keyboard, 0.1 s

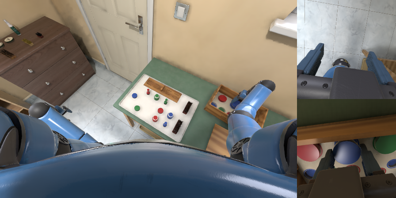R 653 759 353, 0 100 0, 82 0 -57, 57. L -545 699 228, -24 96 17, 57 0 82, 94. Base. Camera 817, 0 89 46, 100 0 0

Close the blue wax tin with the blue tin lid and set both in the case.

R> a1 f3 x10
